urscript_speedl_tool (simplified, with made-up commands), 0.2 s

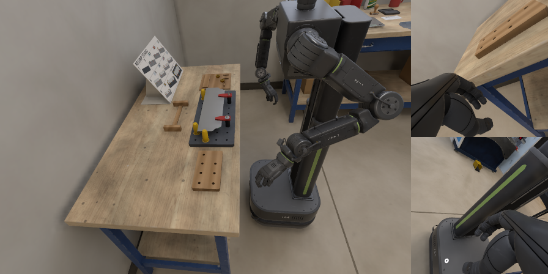R 341 874 1237, 0 100 1, 60 1 -80, 43, tips 13 12 104, 20 67 105, 5 68 105, -8 34 56, -18 33 50. L 146 744 513, -16 98 -7, 91 17 38, 22, tips 13 -22 104, 20 -57 105, 5 -57 105, -8 -34 55, -18 -33 50. Base. Camera 1593, -8 68 73, 99 11 0

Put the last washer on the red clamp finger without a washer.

right: speedl(in_tool([0.030, -0.115, -0.198, 0.00, 0.02, 0.26]), a=5)
right: rq_move(115)
right: set_thumb([0.000, 0.000, 0.000])
right: set_index([0.000, 0.000, 0.000])
right: set_middle([0.000, 0.000, 0.000])
right: set_ring([0.000, 0.000, 0.000])
right: set_little([0.000, 0.000, 0.000])
left: speedl(in_tool([0.000, 0.000, 0.000, 0.00, 0.00, 0.00]), a=5)
left: rq_move(186)
left: set_thumb([0.000, 0.000, 0.000])
left: set_index([0.000, 0.000, 0.000])
left: set_middle([0.000, 0.000, 0.000])
left: set_ring([0.000, 0.000, 0.000])
left: set_little([0.000, 0.000, 0.000])
set_base([0.000, 0.000, 0.00])
